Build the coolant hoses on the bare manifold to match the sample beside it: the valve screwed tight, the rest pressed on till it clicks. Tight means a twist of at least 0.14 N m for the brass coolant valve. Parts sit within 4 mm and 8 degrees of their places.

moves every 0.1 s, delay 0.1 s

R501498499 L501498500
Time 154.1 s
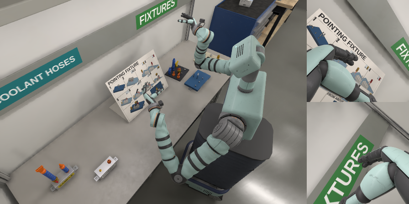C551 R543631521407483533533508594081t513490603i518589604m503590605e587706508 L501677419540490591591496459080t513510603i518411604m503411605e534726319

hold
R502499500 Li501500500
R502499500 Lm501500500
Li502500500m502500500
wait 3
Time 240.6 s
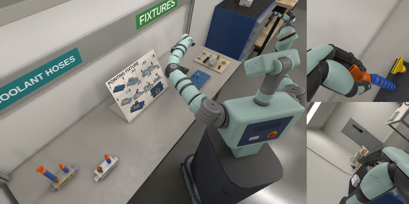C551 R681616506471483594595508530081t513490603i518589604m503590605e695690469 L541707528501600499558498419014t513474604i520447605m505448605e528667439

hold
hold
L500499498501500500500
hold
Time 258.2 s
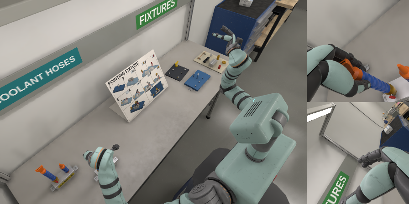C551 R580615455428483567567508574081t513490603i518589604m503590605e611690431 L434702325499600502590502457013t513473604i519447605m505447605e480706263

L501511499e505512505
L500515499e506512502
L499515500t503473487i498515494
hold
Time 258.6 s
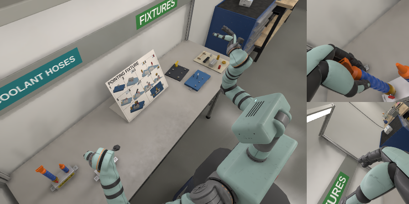C551 R582615456428483567567508574081t513490603i518589604m503590605e611690431 L434703325498600502590503457013t513472604i520447605m505446604e481708265

hold
hold
L499504499
L499496499
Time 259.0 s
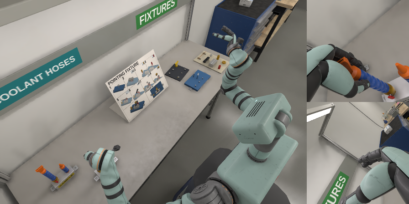C551 R581616456428483567567508574081t513490603i518589604m503590605e611690431 L434703325498600502590503457013t513472603i520447605m505446605e481708265

L500496500500501499500
hold
hold
L502497500
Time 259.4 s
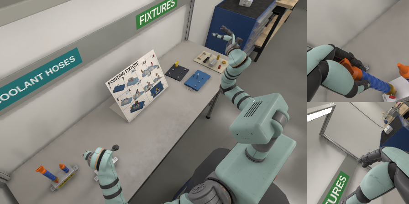C551 R580615455428483567567508574081t513490603i518589604m503590605e611690431 L434703325499600502590502457013t513473604i520447605m505446605e480707264

Lt502479492i498511497m500510496
L502498500t501493498i499504499m500503499
L502499500t500501500i500499500m500499500
Lt500501500m500499500
Lt500501500i500499500m500498500
Lt500502500i500498500m500498500
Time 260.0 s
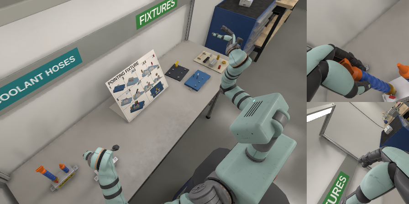C551 R580615455428483567567508574081t513490603i518589604m503590605e611690431 L434703325499600502590502457017t513475604i520445605m505445605e481707264

L501499500t500506500i500494500m500494500
Lt500513500i500489500m500489500
L501496500t500515501i500486500m500487500
L502486499i500490500
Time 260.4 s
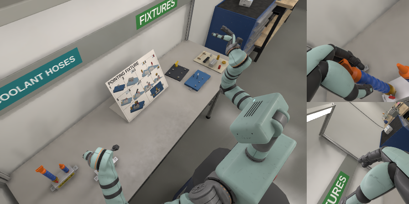C551 R580615455428483567567508574081t513490603i518589604m503590605e611690431 L434703326499600502590502457034t513484604i520437606m505436606e481707264

L502473499t500506500
L501459500e487470505
L503451499e487463504
L515453494501500503500e493465492
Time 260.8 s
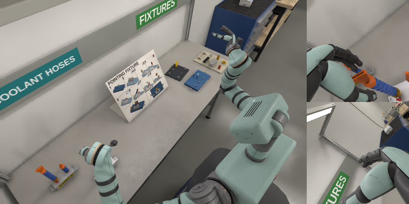C551 R580616455428483567567508574081t513490603i518589604m503590605e611690431 L434690325499600502590501457049t513492604i520429606m505429605e477698264

L528459488503500507500e500472479
L540472483504500509500e506483470
L546484480505500510500e510493468
L540490483504500508500e510496473
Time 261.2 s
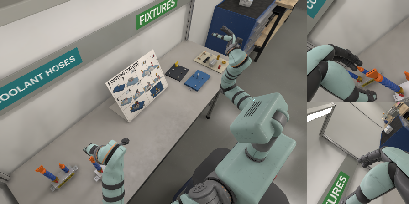C551 R581615455428483567567508574081t513490603i518589604m503590605e611690431 L447675320488599506589514457050t513492604i520429606m505429605e477686255

L530493487502500506500e508495480
L517496493501500503500
hold
hold
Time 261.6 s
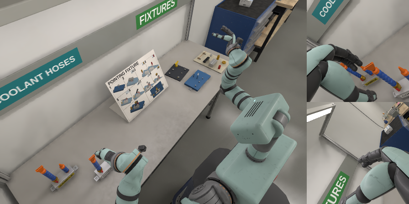C551 R581615455428483567567508574081t513490603i518589604m503590605e611690431 L457673316479597510588523458050t513492604i520429606m505429605e480684246

hold
hold
hold
hold
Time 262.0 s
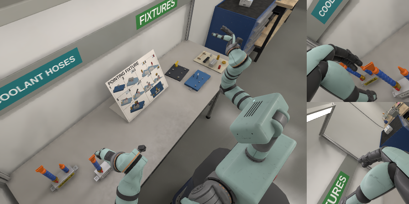C551 R580615455428483567567508574081t513490603i518589604m503590605e611690431 L457673316480597510588522458050t513492604i520429606m505429605e480684246

hold
hold
hold
hold
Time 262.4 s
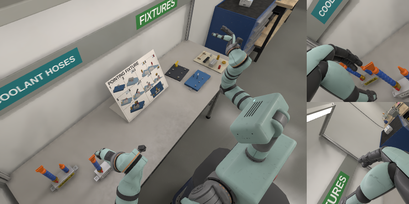C551 R580615455428483567567508574081t513490603i518589604m503590605e611690431 L457673316480598510588522458050t513492604i520429606m505429605e480684246

hold
hold
hold
hold
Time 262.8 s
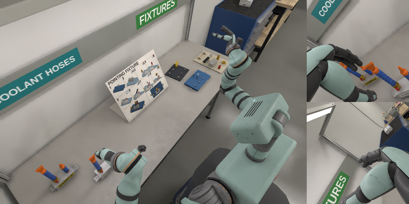C551 R580615455428483567567508574081t513490603i518589604m503590605e611690431 L457673316480598510588522458050t513492604i520429606m505429605e480684246

done
